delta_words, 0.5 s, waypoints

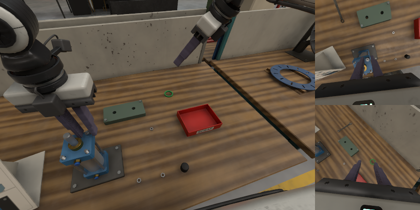R 89 238 446, -42 87 27, 55 0 84, 50. L -193 310 184, 0 100 0, 98 0 17, 26. Base. Camera 499, 0 74 67, 100 0 0

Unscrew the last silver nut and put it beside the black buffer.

R right 0 L up 5 cw 15 close 5 B500500500
